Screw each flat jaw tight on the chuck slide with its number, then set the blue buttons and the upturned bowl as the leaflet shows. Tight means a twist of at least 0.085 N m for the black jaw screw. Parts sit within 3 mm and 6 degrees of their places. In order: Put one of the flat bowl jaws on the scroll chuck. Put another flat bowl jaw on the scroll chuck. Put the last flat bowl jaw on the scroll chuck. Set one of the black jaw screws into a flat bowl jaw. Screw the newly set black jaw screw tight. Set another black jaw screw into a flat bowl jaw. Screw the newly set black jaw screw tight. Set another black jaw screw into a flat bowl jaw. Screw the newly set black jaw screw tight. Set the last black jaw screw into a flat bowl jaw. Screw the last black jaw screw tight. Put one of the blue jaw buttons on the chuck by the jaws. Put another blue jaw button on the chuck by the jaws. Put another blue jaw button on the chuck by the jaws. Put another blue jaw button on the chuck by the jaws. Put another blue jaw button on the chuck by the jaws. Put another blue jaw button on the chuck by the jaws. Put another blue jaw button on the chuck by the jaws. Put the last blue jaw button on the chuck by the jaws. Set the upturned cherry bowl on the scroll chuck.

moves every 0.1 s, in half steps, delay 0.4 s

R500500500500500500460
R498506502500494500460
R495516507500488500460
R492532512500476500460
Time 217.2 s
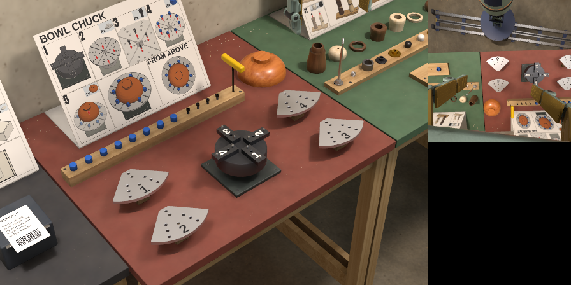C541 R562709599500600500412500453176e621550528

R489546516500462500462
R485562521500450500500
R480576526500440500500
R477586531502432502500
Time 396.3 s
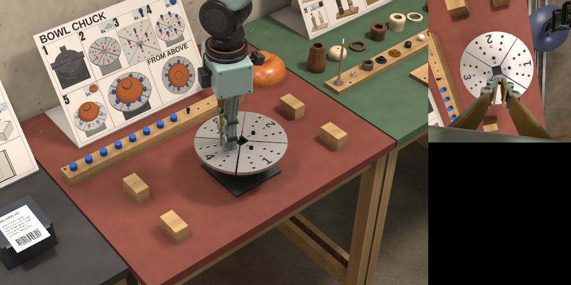C541 R503765563500600500515500401009e558580536

R498500502500582500500
R498500502500582500500
R498498502500584500500
R498498500502584500500
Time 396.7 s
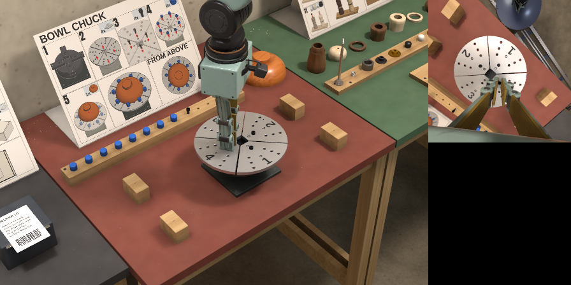C541 R504765563501600500455500411009e558580536

R500498500502582500500
R500498500500582500500
R500498502500582502500
R500498502500584502500
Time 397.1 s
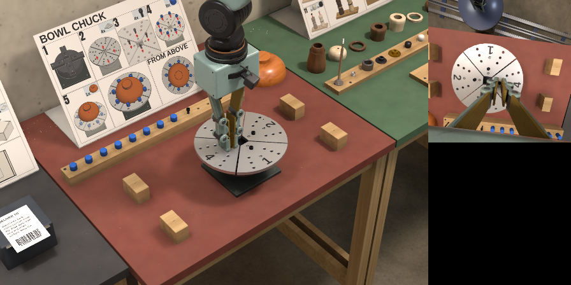C541 R504765563501600500412501453009e558580536

R500498502500584500500
R500498500500584500500
R500498500500582500500
R500498500500582500500
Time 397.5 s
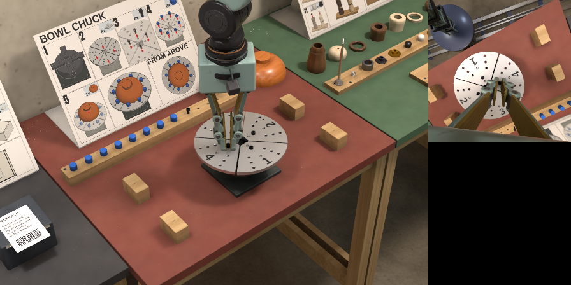C541 R504765563500600500401500512009e558580535

R500498500500584500500
R500498500500584500500
R500498500500582500500
R500498500500582500500
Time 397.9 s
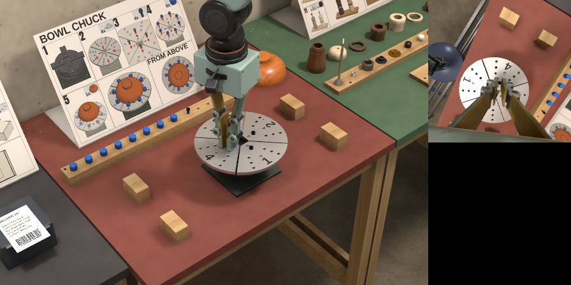C541 R504765563500600499426501567009e558580536

R500498500502584500500
R500498500500584500500
R500498500500564500500
R500498500500532500500
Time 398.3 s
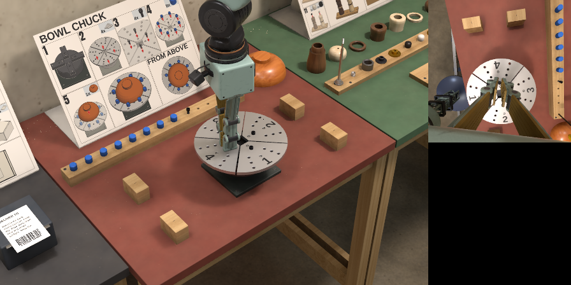C541 R504765563500600499478501597009e558580536

hold
hold
hold
hold
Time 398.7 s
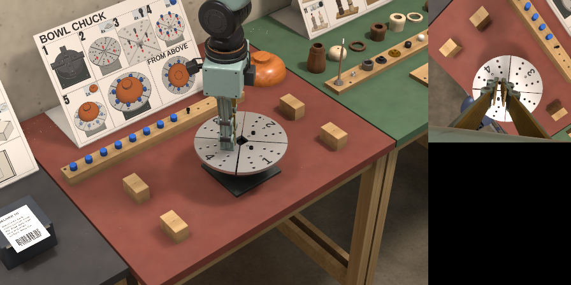C541 R504765562500600500523500597009e558580536

hold
hold
R500496500
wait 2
R500498502500500502507
hold
R500498502500500500500
hold
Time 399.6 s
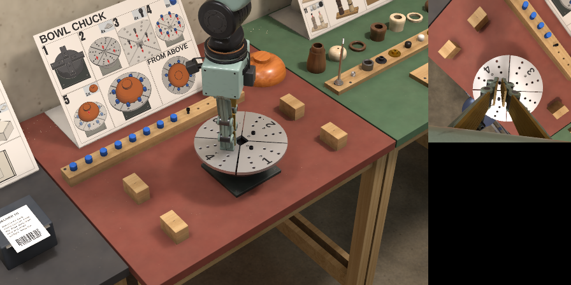C541 R504765562500600500522500597009e558580536

R500500500500482500500
R500500500500450500500
R500500500500424500500
R500500500500416500500
